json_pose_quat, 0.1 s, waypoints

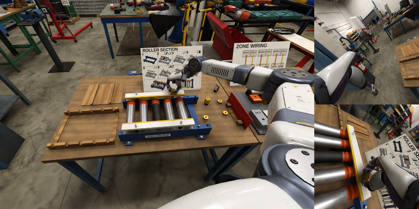R 619 -396 134, 0 0 -100, 88 47 0, 22, tips 14 28 124, 24 64 125, 6 66 125, -10 42 56, -22 41 51. L 441 396 484, 42 0 -91, -91 0 -42, 96, tips 15 12 123, 21 -106 124, 4 -106 125, -13 -107 122, -28 -104 102. Base. Camera 121 -36 649, 61 -31 -72, -45 -89 0
{"right": {"position": [0.619, -0.396, 0.134], "rotation": [0.001, -0.514, -0.858, 0.000], "gripper": 0.022, "thumb": [0.014, 0.028, 0.124], "index": [0.024, 0.064, 0.125], "middle": [0.006, 0.066, 0.125], "ring": [-0.010, 0.042, 0.056], "little": [-0.022, 0.041, 0.051]}, "left": {"position": [0.441, 0.396, 0.484], "rotation": [0.152, -0.690, 0.691, -0.154], "gripper": 0.096, "thumb": [0.015, 0.012, 0.123], "index": [0.021, -0.106, 0.124], "middle": [0.004, -0.106, 0.125], "ring": [-0.013, -0.107, 0.122], "little": [-0.028, -0.104, 0.102]}, "base": [0.000, 0.000, 0.000]}

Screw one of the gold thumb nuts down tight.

{"right": {"position": [0.620, -0.397, 0.134], "rotation": [0.001, -0.749, -0.662, -0.001], "gripper": 0.008, "thumb": [0.017, 0.055, 0.114], "index": [0.022, 0.051, 0.121], "middle": [0.006, 0.051, 0.119], "little": [-0.021, 0.041, 0.051]}, "left": {"position": [0.441, 0.395, 0.484], "rotation": [0.152, -0.690, 0.691, -0.152]}, "base": [0.000, 0.001, 0.000]}
